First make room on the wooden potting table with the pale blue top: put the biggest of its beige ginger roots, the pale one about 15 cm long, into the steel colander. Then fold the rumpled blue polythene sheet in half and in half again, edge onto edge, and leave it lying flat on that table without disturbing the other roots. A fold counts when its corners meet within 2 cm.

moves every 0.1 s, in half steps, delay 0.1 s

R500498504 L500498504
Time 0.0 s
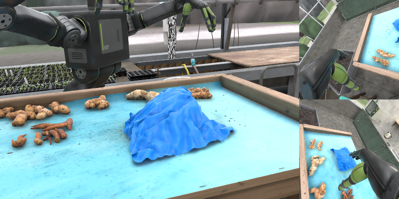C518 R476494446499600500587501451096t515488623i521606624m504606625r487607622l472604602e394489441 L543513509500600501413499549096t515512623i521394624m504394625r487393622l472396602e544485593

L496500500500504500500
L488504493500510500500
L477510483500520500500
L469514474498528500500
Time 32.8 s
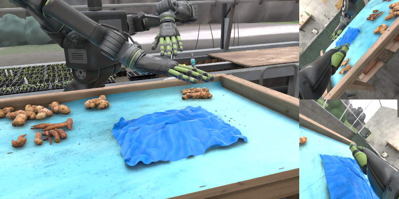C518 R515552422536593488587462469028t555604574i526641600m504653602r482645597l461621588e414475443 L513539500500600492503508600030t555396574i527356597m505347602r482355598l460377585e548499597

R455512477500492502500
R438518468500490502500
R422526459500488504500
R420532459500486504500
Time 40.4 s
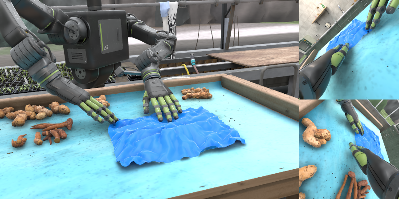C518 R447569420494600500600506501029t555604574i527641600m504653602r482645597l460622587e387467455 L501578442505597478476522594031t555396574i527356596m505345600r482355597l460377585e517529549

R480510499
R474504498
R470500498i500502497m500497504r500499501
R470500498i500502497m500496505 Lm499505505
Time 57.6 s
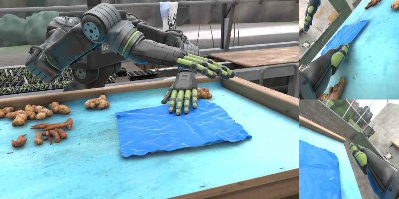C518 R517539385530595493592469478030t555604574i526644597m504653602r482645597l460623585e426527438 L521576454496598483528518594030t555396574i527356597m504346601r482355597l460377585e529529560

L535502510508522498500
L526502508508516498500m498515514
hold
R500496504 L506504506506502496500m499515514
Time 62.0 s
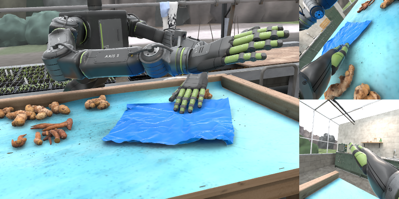C518 R556531392585553494537433435030t555604574i526644597m504653602r482645597l460623585e436527440 L528575455493599484543517589030t555396574i527356597m504347602r482355598l460377585e526527556

R484576501516508537500e500490498 Lm500514513
R474568502512504541500e498484496
R466558506506496542500e496482494
R461544508500490542500e492478494
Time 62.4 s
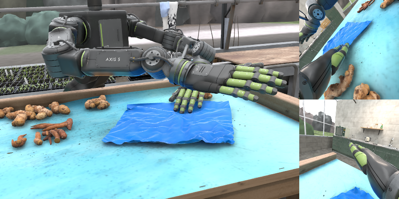C518 R552548391566575496549453427030t555604574i526644597m504653602r482645597l460623585e436525439 L528576455493598484543517589030t555396574i527356597m504347602r482355598l460377585e526527556

R459532508496484538500e486480495
R457520508494480534500e488480493
R457512508492478530500e484484495 L498504504
R459504508490476525500e484484495
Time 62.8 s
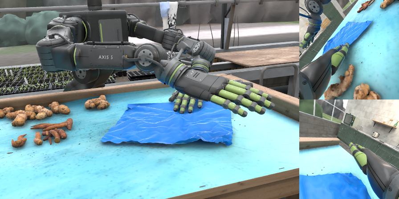C518 R542555392544590500569466436030t555604574i526644597m504653602r482645597l460623585e433520438 L528576455493599484543517589030t555396574i527356597m504347602r482355598l460377585e526527556

R463502508491474523500e486482497
R465496508491474519500e486484497
R467494508491474515500e486486497
R469492508491476514500e486484497
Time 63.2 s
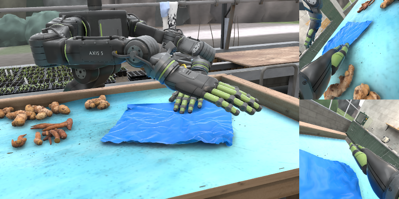C518 R534556393530595500584474453030t555604574i526644597m504653602r482645597l460623585e430517437 L528576455493598484543517589030t555396574i527356597m504347602r482355598l460377585e526527556

R471492508491476512500e488486497
R475490511494476508500e488494499
R477490511494478506500e486490499
R479492509494480506500 Lm501514514
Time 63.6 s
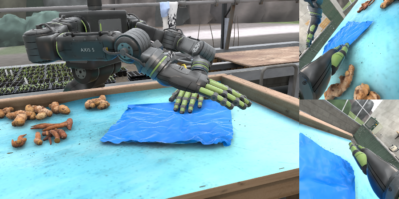C518 R527554394523597499593477470030t555604574i526644597m504653602r482645597l460623585e426514436 L528575455493599484543517589030t555396574i527356597m504347602r482355598l460377585e526527556

R483492509496482504500
R486492507498486502500
R488494507498488502500e494494500
R492494508496490502500e496492500
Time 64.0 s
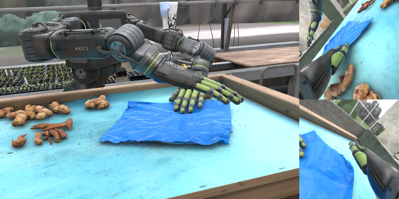C518 R524553396521598498596479482030t555604574i526644597m504653602r482645597l460623585e424513436 L528576455493598484543518589030t555396574i527356597m504346602r482355598l460377585e526527556

R494492506498492500500e498496500
R496494504498496500500 Lm501515514
Lm501513512
hold
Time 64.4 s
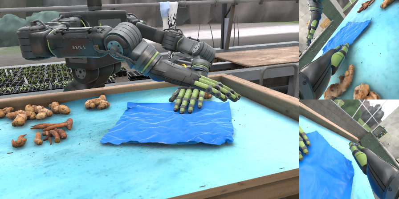C518 R523553396521598497597479487030t555604574i526644597m504653602r482645597l460623585e423512436 L528576455493598484543517589030t555396574i527356597m504346601r482355598l460377585e526527556

Lm501514513
Lm501515514
hold
hold
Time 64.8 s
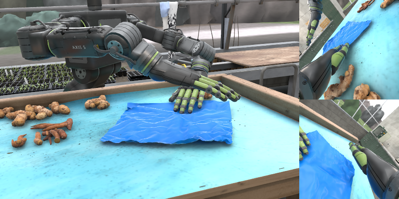C518 R523553396521598497597479487030t555604574i526644597m504653602r482645597l460623585e423512436 L528576455493599484543517589030t555396574i527356597m504346601r482355598l460377585e526527556

hold
hold
hold
hold
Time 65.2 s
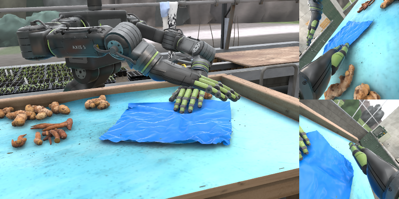C518 R523553396521598497597479487030t555604574i526644597m504653602r482645597l460623585e423512436 L528575455493598484543517589030t555396574i527356597m505347602r482355598l460377585e526527556

hold
hold
hold
Lm500514513
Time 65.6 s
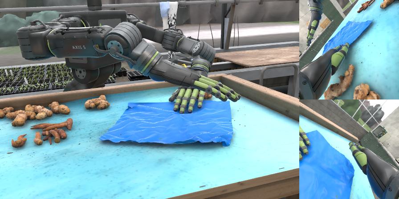C518 R523553396521598497597479487030t555604574i526644597m504653602r482645597l460623585e423512436 L528575455493598484543517589030t555396574i527356597m505347602r482355598l460377585e526527556

hold
hold
Lm500514514
hold
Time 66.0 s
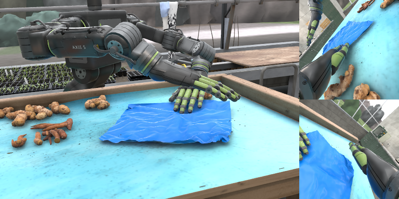C518 R523553396521598497597479487030t555604574i526644597m504653602r482645597l460623585e423512436 L528576455493598484543517589030t555396574i527356597m504347602r482355598l460377585e526527556

hold
hold
hold
Lm500513513
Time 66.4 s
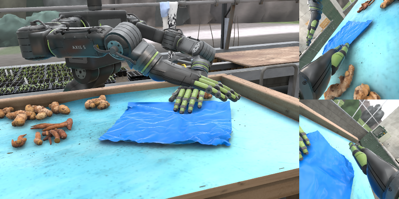C518 R523553396521598497597479487030t555604574i526644597m504653602r482645597l460623585e423512436 L528576455493599484543517589030t555396574i527356597m504346602r482355598l460377585e526527556

Lm501515514
hold
Lm501513513
Lm500514513
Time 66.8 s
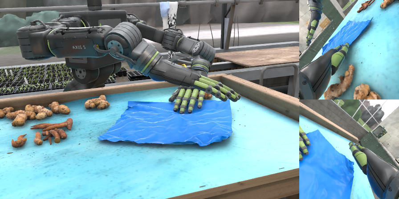C518 R523553396521598497597479487030t555604574i526644597m504653602r482645597l460623585e423512436 L528576455493599484543517589030t555396574i527356597m504346602r482355598l460377585e526527556

hold
Lm500515514
hold
hold
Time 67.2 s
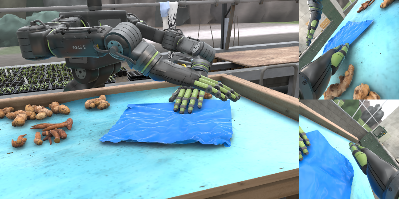C518 R523553396521598497597479487030t555604574i526644597m504653602r482645597l460623585e423512436 L528576455493598484543517589030t555396574i527356597m504346601r482355598l460377585e526527556

hold
hold
Lm501515514
hold
